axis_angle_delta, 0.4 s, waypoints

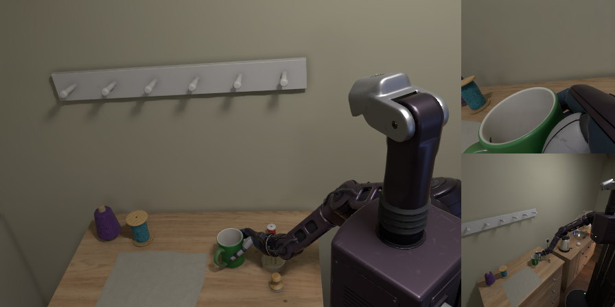R 638 -94 58, 50 73 -46, 83 -56 1, 71, tips 12 -4 105, 17 80 105, 2 80 105, -11 79 102, -23 74 92. Camera -202 457 1059, 68 -48 -55, -63 -77 -11

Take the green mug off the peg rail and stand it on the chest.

position: -0.1 -0.1 -0.8; rotation: 0.23 -0.95 0.22 0.1; gripper: 5.7; thumb: 0.1 4.2 -0.2; index: 0.0 -1.9 0.1; middle: 0.1 -2.1 -0.3; ring: 0.0 -0.8 0.1; little: 0.0 0.0 0.0
